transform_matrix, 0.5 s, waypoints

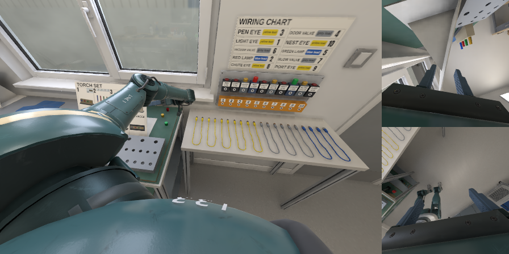R 380 -336 500, 0 0 -100, 0 -100 0, 110. L 433 582 195, -60 77 -22, -74 -44 51, 44. Base. Head 38 44. Camera 94 50 591, 57 44 -70, 61 -79 0
right matrix: 1.000 -0.001 0.001 0.380 -0.001 -1.000 0.000 -0.336 0.001 0.000 -1.000 0.500; gripper: 0.110
left matrix: -0.293 -0.740 -0.605 0.433 -0.467 -0.441 0.766 0.582 -0.834 0.507 -0.217 0.195; gripper: 0.044
base: 0.000 0.000 0.000
head: 0.659 0.769

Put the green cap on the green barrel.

right matrix: 1.000 -0.001 0.000 0.380 -0.001 -1.000 0.000 -0.336 0.000 0.000 -1.000 0.499
left matrix: -0.293 -0.742 -0.603 0.406 -0.468 -0.439 0.767 0.609 -0.834 0.507 -0.219 0.186
head: 0.657 0.768
